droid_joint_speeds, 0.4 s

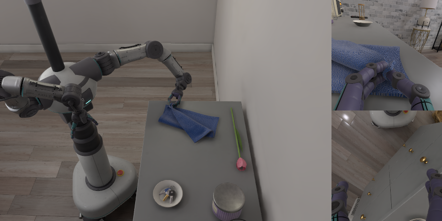R joints 156 18 46 111 -32 -67 -36, 268 -74 181, 0 0 -100, 0 100 0, 83, tips 0 -50 96, 8 49 97, -8 49 97. L joints 109 76 11 70 33 -87 -52, 286 353 26, 45 -89 -10, -89 -46 0, 0, tips 0 4 96, 8 -5 97, -8 -5 98. Torso joints 250. Camera 1026 -302 1009, -54 44 -72, 67 74 -4

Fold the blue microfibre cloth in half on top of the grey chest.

[0.00, 0.00, 0.00, 0.00, 0.00, 0.00, 0.00, 0.00, 0.000, 0.000, 0.000, 0.000, 0.000, 0.000, 0.000, 0.000, 0.000, 0.00, 0.00, 0.00, 0.00, 0.00, 0.00, 0.00, 0.61, 0.000, 0.092, 0.037, 0.000, -0.080, 0.023, 0.000, -0.084, 0.025, 0.000]
